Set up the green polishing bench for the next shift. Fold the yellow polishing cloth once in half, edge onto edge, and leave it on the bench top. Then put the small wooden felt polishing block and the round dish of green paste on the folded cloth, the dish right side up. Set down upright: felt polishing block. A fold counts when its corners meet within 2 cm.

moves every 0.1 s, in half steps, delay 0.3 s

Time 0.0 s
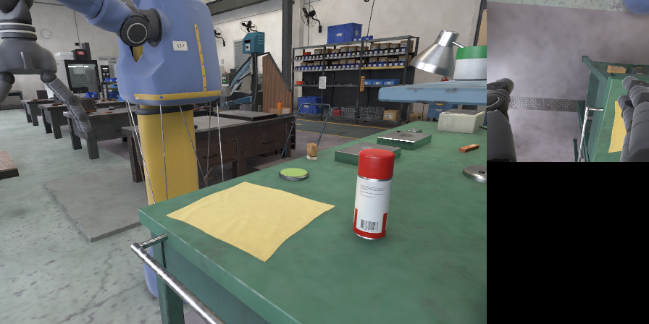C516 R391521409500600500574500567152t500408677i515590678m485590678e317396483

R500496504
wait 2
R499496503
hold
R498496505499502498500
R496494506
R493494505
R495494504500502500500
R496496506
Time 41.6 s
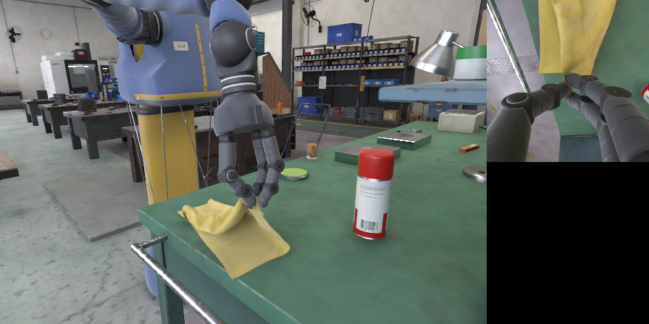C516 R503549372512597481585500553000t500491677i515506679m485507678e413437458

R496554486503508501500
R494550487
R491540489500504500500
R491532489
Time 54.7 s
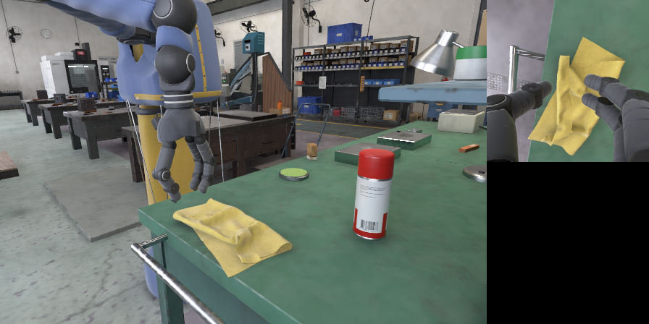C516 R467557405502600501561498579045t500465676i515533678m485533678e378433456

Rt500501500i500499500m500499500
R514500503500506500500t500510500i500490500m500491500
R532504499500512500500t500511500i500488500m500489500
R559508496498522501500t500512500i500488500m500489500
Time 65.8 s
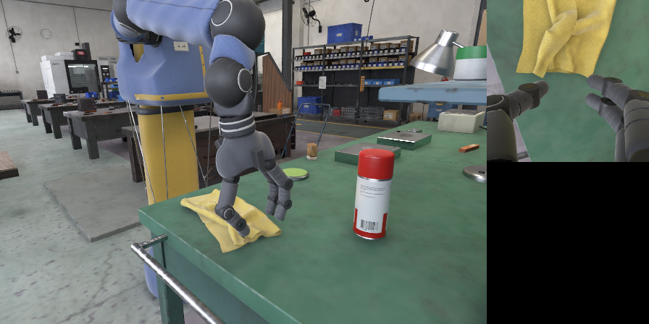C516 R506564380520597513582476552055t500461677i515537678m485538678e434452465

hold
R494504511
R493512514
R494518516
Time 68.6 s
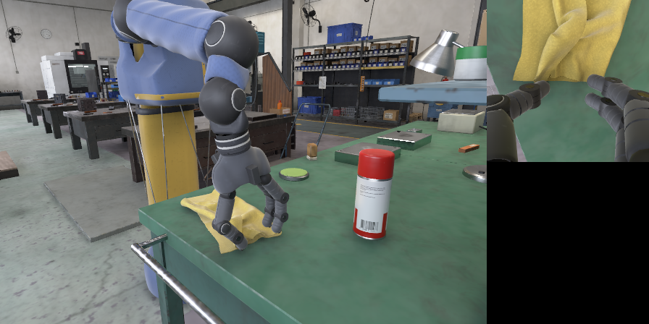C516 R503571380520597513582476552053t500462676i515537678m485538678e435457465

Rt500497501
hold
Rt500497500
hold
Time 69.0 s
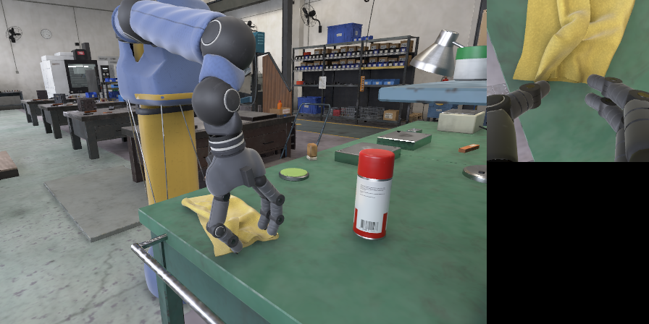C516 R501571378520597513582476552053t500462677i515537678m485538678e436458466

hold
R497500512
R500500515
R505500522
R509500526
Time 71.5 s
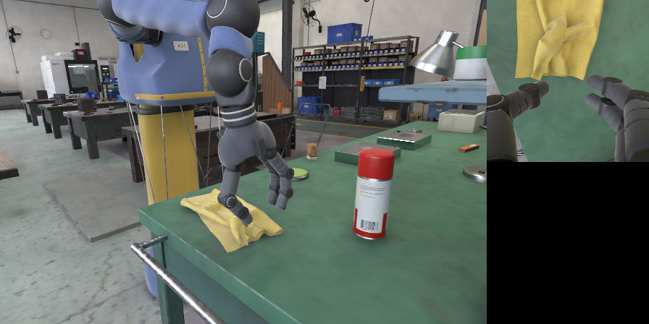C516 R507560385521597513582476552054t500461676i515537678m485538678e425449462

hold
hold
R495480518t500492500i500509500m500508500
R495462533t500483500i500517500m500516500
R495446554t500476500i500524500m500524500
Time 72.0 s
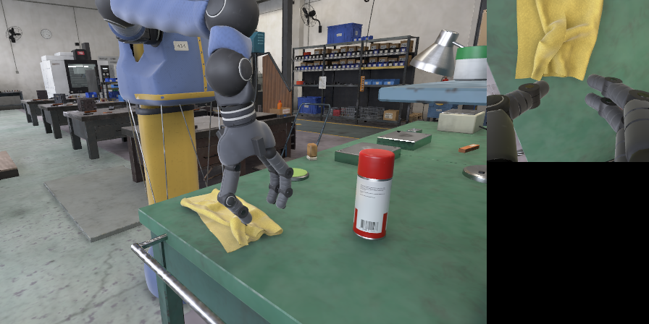C516 R507560385520597513582476552054t500461676i515537678m485538678e425449461

R504444575500498500500t500474500i500527499m500527500
R512458578496484502500t500481500
R521478574495470502500i500511499
R531492585495464504500
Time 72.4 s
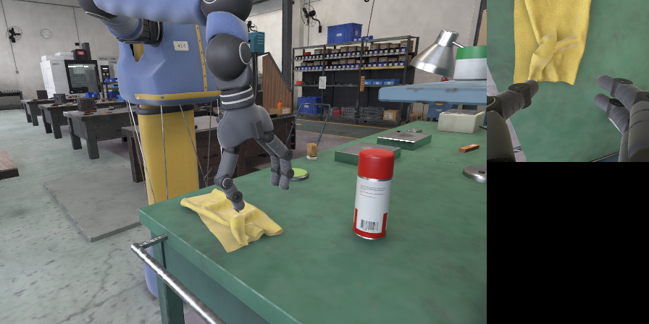C516 R507551395521597512582476552100t500438677i515560679m485561679e410442458

R536494598495464504500
R539490603495464502500
R537490604495464502500
R536492607495464504500
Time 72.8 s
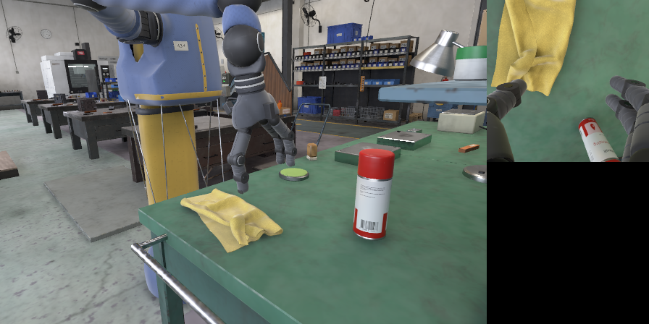C516 R513548413515598512567481571121t500428677i515571678m485571678e408439458

R538492606493462505500e538486507
R540492605493462503500e549468513
R540492605495464502500e553456516
R538494606495464504500e551466517
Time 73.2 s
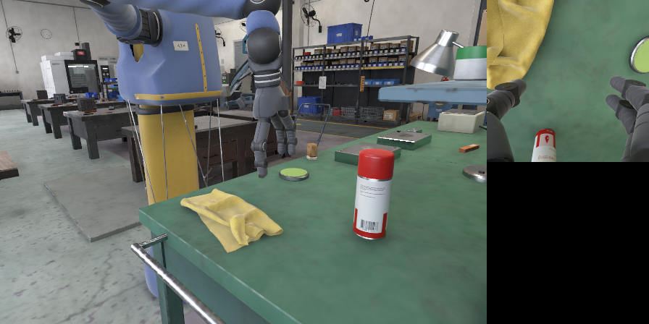C516 R522547434510599510546487588121t500427677i515571678m485571678e413435459

R537488604493464505500
R537492604493464505500
R536492602495464502500
R532496593495464502500
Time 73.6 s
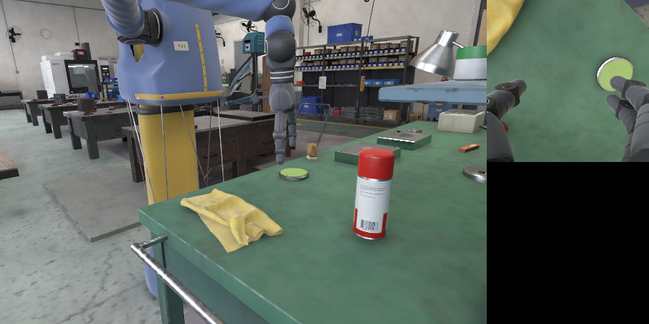C516 R530546456505600506521493598121t500427677i515571678m485571678e423427462

R527502582495466504500
R524522570495476504500e553502521
R520544557496486502500
R513552534
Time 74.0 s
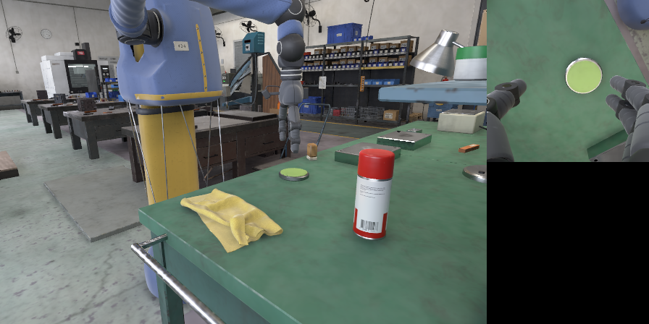C516 R538546476501600502494498600121t500427677i515571678m485571678e435425466

R504546514
R500526504
hold
hold
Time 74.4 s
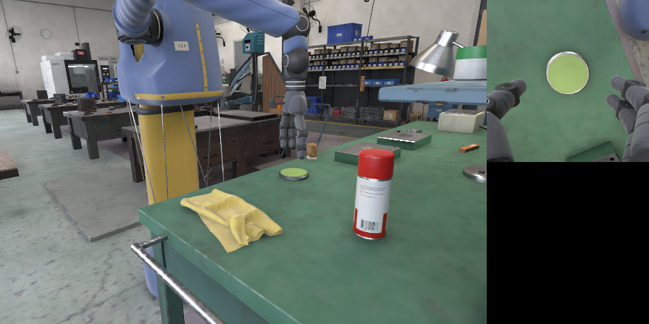C516 R541556483500600501488499599121t500427677i515571678m485571678e441429468

hold
R501496502
hold
R500498500
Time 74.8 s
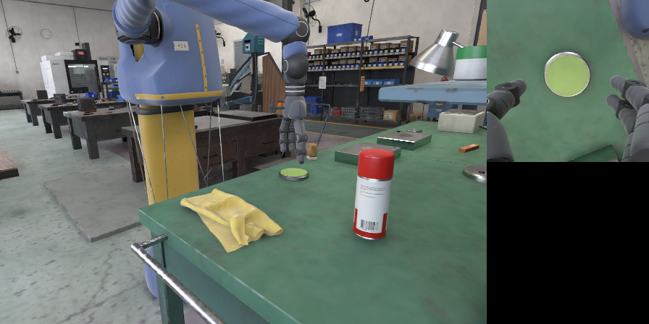C516 R541557483500600501488499599121t500427677i515571678m485571678e442430468

R502498499
R502498499
hold
hold
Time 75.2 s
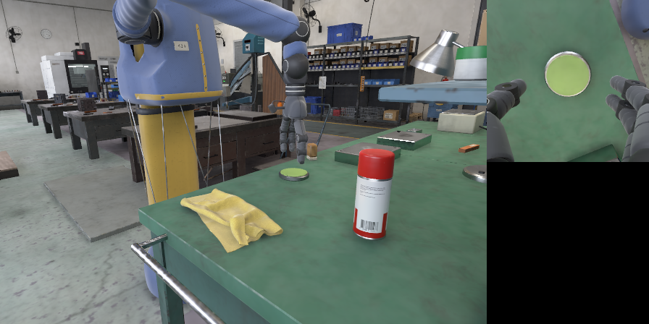C516 R541557483500600501488499599121t500427677i515571678m485571678e442430468

R500516504
R500536504
R500552504
R500556504
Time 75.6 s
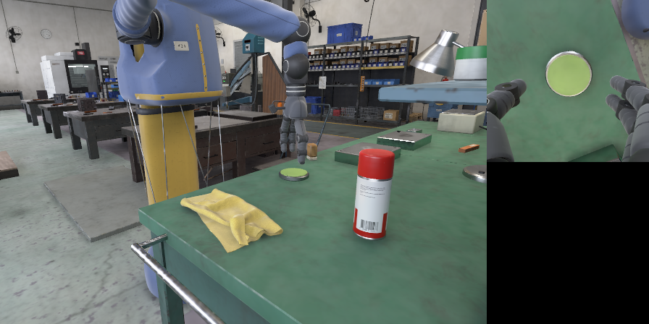C516 R541559483500600501488499599121t500427677i515571678m485571678e442431468

R500546504e511530500
R499530503
R500520504
R500516504
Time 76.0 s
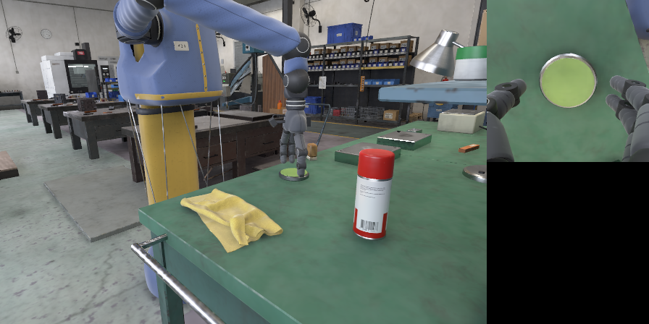C516 R541570483500600501488499599121t500427677i515571678m485571678e444438468

R501506502
hold
hold
Rt500511500i500491500m500492500
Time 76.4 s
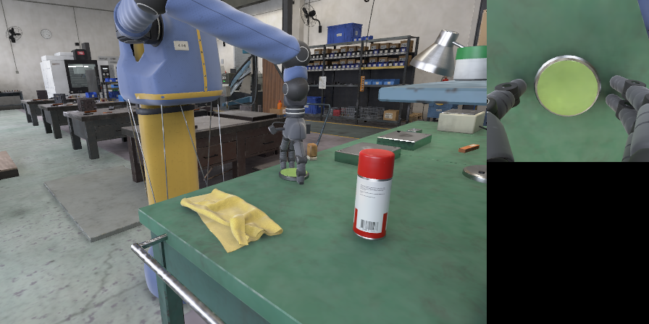C516 R541574483500600501488499599121t500427677i515571678m485571678e444440469

Rt500515500i500488500m500489500
Rt500513500i500487500m500488500
R499500503i500487500m500488500
Ri500488500m500488500
Rt500504500i500494500m500488500
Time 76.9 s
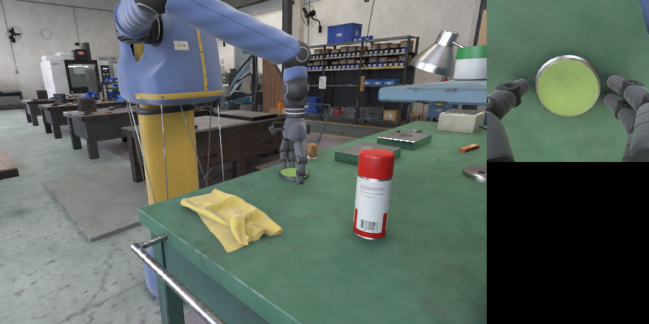C516 R541574483500600501488499599104t500437677i515562678m485564678e444440469

Rt500494500i500501500m500495500
Rt500499500i500497500m500498500
Rt500507500i500492500m500494500
Rt500516500i500487500m500488500
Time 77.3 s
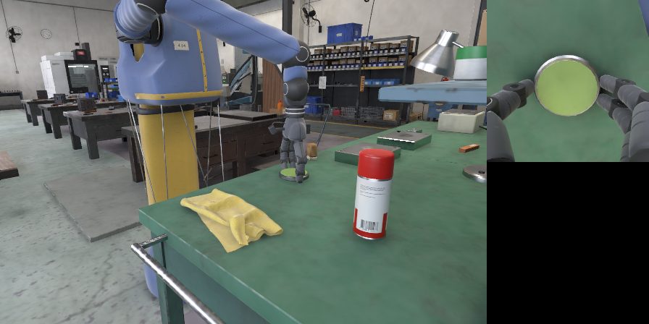C516 R541574483500600501488499599093t500439677i515555678m485555678e444440469

Rt500516500i500487500m500487500
Rt500518499i500484499m500484499
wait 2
R498480501
R498458496
R497438484
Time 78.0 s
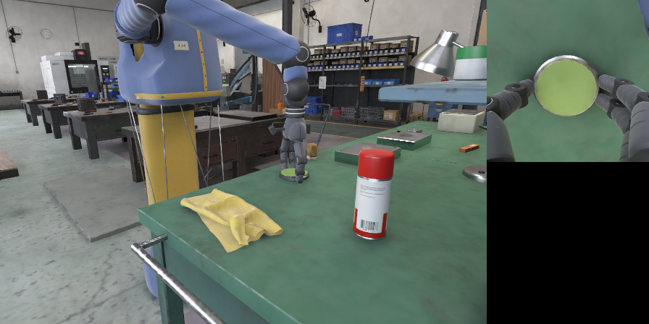C516 R541574483500600502488498599090t500440677i515553678m485553678e444440469

R492434471
R484452444e476474491
R478472420e474484490
R475488404e474494490
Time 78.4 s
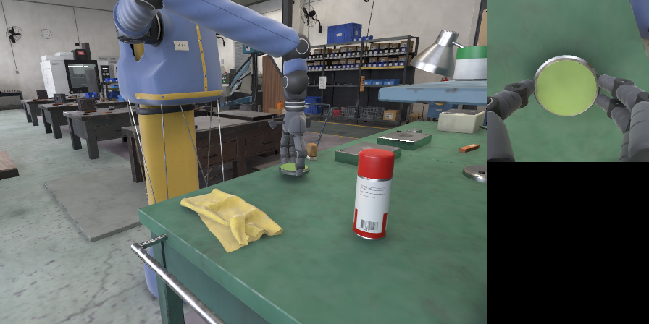C516 R540565480501600501488499599090t500440677i515552678m485553678e441434467

R475494398e476500491
R473494394e482502493
R471494395e484502494
R472494397
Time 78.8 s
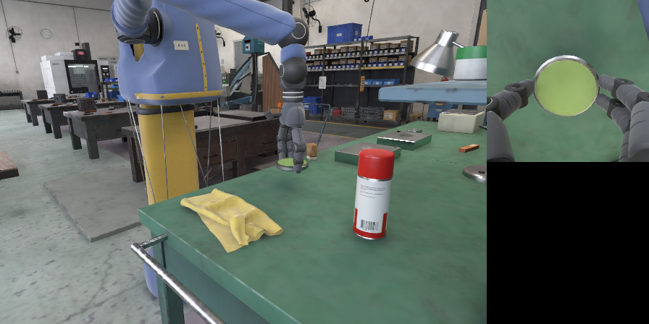C516 R535560462500600501488499599090t500440677i515552678m485553678e434431465

R471496395
R472496397
R471496395
R471496395
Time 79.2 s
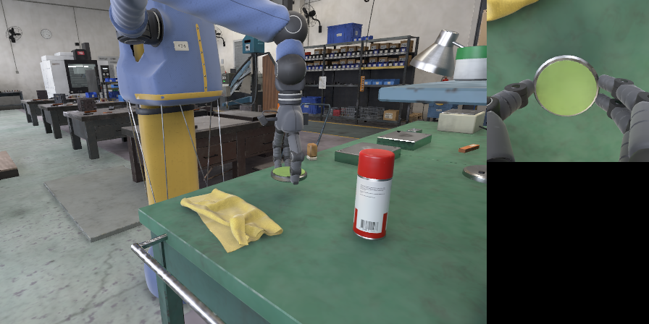C516 R529560439500600502488498599090t500440677i515552678m485553678e431432464

R473496398
R477502407e536522513
R480514424
R490530456
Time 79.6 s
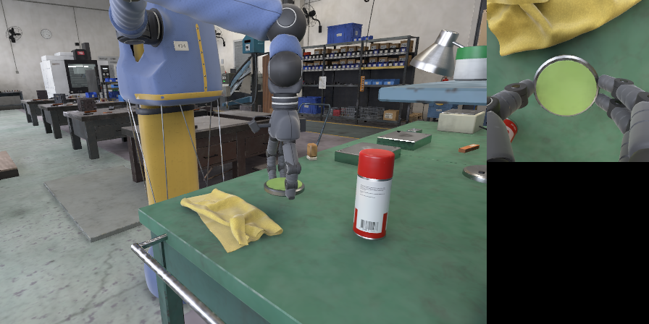C516 R522561416500600502488498599090t500440677i515552678m485553678e432434464

R496544486
R499538503
R498526505
R500516504
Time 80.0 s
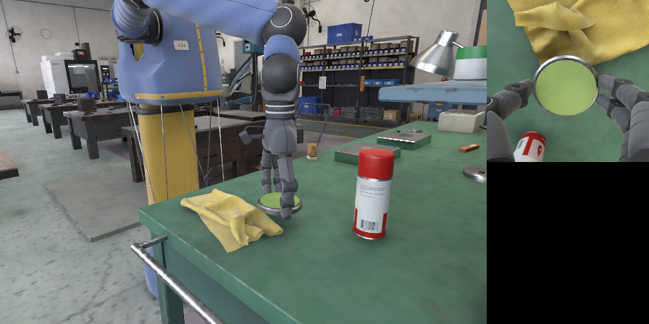C516 R518566401500600502488498599090t500440677i515552678m485553678e437440466

R501516506
hold
R500504504
hold
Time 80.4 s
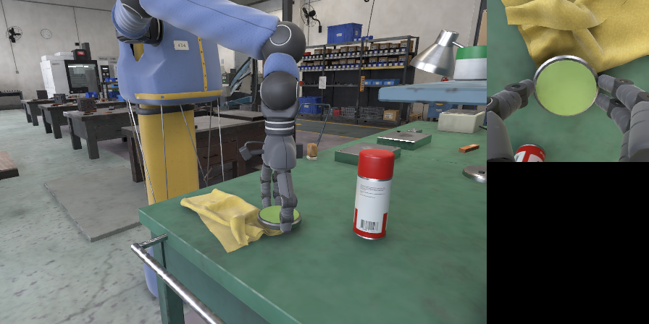C516 R518572402500600501488499599090t500440677i515552678m485553678e438443466

R499496503
R499496503502500499500t500513500i500489499m500489499
Rt500504500i500496500m500496500
Rt500499500i500501500m500501500
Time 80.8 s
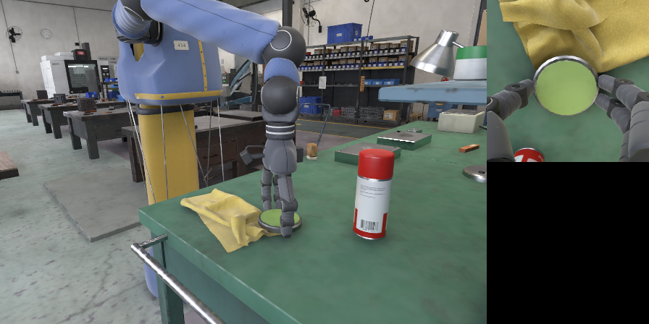C516 R518573402500600501488499599090t500440677i515552678m485553678e438444466

Rt500498500i500502500m500502500
Rt500497500i500503500m500503500
Rt500496500i500504500m500504500
Rt500492500i500511500m500511500
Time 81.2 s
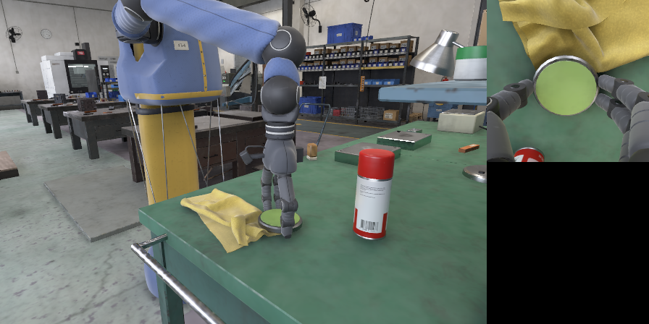C516 R518573402501600501488499599093t500438676i515553678m485554678e438444466

Rt500496500
Rt500499500m500507500
hold
hold
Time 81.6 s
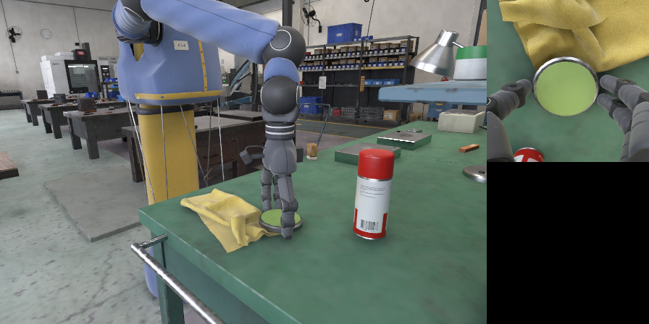C516 R518573402501600502488499599106t500432677i515560678m485561678e438444466

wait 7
R498496505
R496496506
R498496505
hold
hold
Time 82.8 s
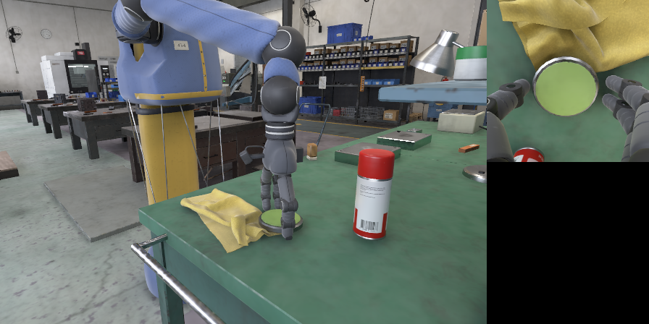C516 R518573402501600502488499599110t500433677i515565678m485565678e438444466

R500478504
R498456505
R497444503
R499450503
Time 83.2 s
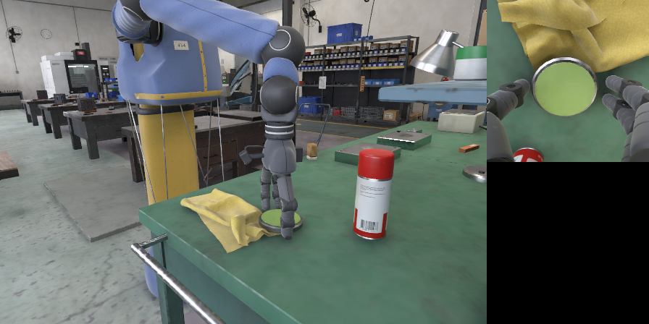C516 R518573402501600502488498599110t500433677i515565678m485565678e438443466

R499468503
hold
R499498503
hold
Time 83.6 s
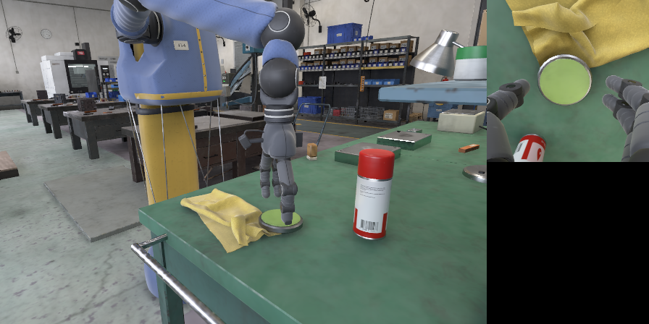C516 R518563402501600501488499599110t500433677i515565678m485565678e435437465

R498494501t500509500i500496500m500497500
R489482490t500516500i500488500m500489500
R478470479i500488500m500489500
R475472472502510499500t500507500i500488500m500489500
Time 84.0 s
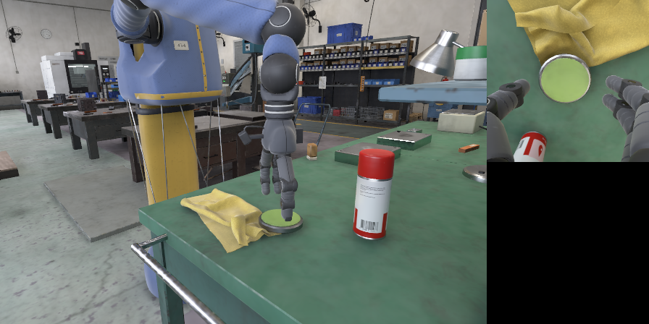C516 R518563402501600502488498599110t500433677i515565678m485565678e435437465

R477484473505522498500i500488500m500488500
R482496479507532497500t500501500i500488500m500488500
R487500486509536496500t500504500i500488500m500488500
R488502488509536496500t500511500i500488500m500488500
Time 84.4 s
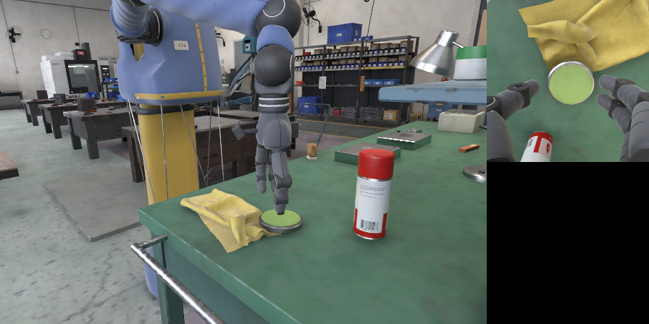C516 R514559397501600503493498600083t500447677i515552678m485553678e434437464

R488502488511536495500t500512500i500488500m500488500
R487504486511536495500t500512500i500488500m500487500
R487506486509536496500t500512500i500488500m500487500
R485506487509536496500t500512500i500495500m500494500
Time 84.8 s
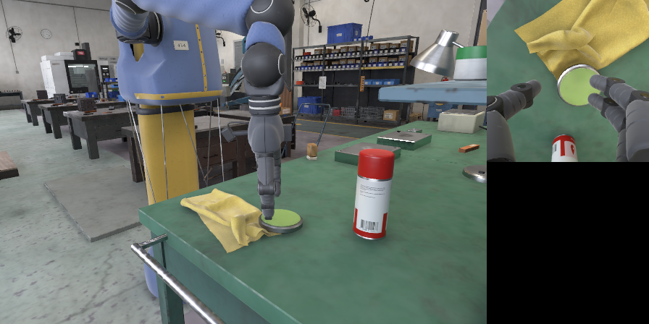C516 R511559393506599509519490598062t500454677i515537678m485539678e434442464

R485504487509536496500t500512500i500495500m500494500e517532510
R484506488509536496500t500503499i500496499m500496499e519534509
R486502489509536496500t500503500i500498500m500498500e512528508
R486504489508538494500t500504499i500497499m500497499e505528502
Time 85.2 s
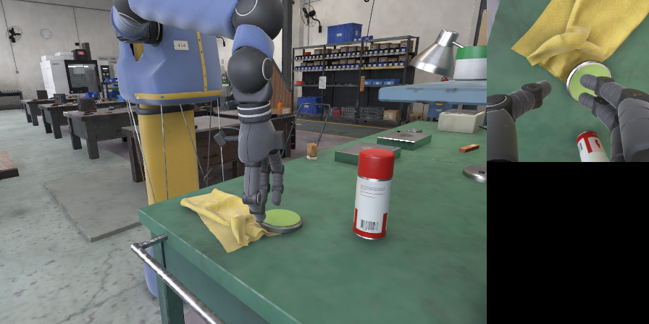C516 R509561388513598514544482588035t500469677i515526678m485527678e434448464

R484506489508536494500t500511497i500494498m500493498e506534504
R482504488511536495500t500501500i500499500m500499500e512532508
R483508492509534496500t500499501i500502501m500502501e511536504
R490502491507528495500t500496502m500504501e506528504
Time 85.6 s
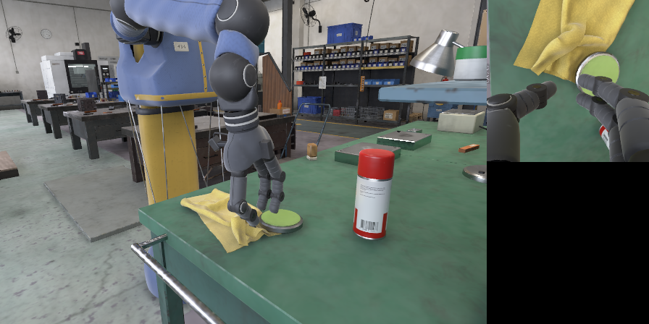C516 R506562384520597516565474571026t500474676i515523678m485523678e431451464

R490500498505520498500e507516506
R493500505502510499500e513514505
R497496508500504500500
hold
